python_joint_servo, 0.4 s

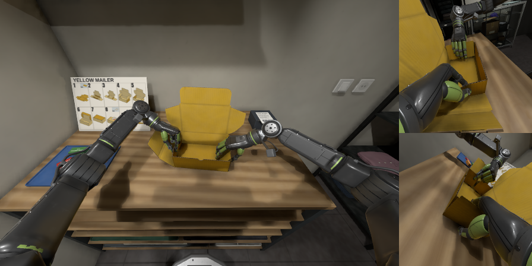R joints 65 47 -70 88 111 -58 -55, 500 -131 22, 2 20 -98, 13 97 20, 53, tips 15 26 125, 21 98 126, 4 89 126, -13 88 122, -28 84 109. L joints 67 23 -49 53 104 -96 -47, 519 112 60, -43 -17 -89, -15 98 -11, 0, tips 16 -40 124, 17 -52 126, 7 -45 63, -10 -43 56, -22 -42 51. Torso joints 344. Base. Head 0 40. Camera 108 -1 502, 77 0 -64, 0 -100 0
right.servo_j([1.139, 0.822, -1.213, 1.543, 1.943, -1.020, -0.956])
right.gripper.move(0.053)
right.move_thumb(0.015, 0.026, 0.125)
right.move_index(0.021, 0.098, 0.126)
right.move_middle(0.004, 0.089, 0.126)
right.move_ring(-0.013, 0.088, 0.122)
right.move_little(-0.028, 0.084, 0.109)
left.servo_j([1.165, 0.403, -0.855, 0.933, 1.821, -1.682, -0.814])
left.gripper.move(0.000)
left.move_thumb(0.016, -0.040, 0.124)
left.move_index(0.017, -0.052, 0.126)
left.move_middle(0.007, -0.045, 0.063)
left.move_ring(-0.010, -0.043, 0.056)
left.move_little(-0.022, -0.042, 0.051)
torso.move(0.344)
base.move(0.000, 0.000, 0.000)
head.move(-0.001, 0.697)

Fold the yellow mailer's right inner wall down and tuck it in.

right.servo_j([1.139, 0.823, -1.213, 1.544, 1.943, -1.019, -0.953])
right.gripper.move(0.049)
right.move_thumb(0.015, 0.030, 0.125)
right.move_index(0.021, 0.099, 0.126)
right.move_ring(-0.012, 0.088, 0.122)
right.move_little(-0.028, 0.082, 0.109)
left.servo_j([1.164, 0.399, -0.859, 0.926, 1.820, -1.686, -0.815])
left.move_thumb(0.021, -0.062, 0.115)
left.move_index(0.021, -0.029, 0.115)
